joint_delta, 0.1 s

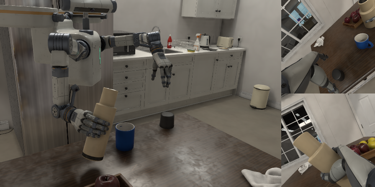R joints -34 113 -54 102 131 86 68, 341 -556 158, 96 10 -27, 20 -91 37, 54, tips 16 13 124, 21 83 125, 4 81 125, -12 83 121, -28 88 108. L joints 99 -6 -86 62 -95 62 -160, 486 -189 231, 0 0 -100, -62 79 0, 96, tips 15 13 123, 24 -106 124, 7 -107 125, -10 -40 66, -22 -39 60. Torso joints 648. Camera 585 -1290 539, -16 93 -32, 98 18 4

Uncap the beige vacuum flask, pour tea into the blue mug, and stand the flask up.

R493506505510505509437485t504546487i499478498m500488497r500492499l500497501 L500502500503500500501500t500500500i500500500m500499500r500500500l500500500
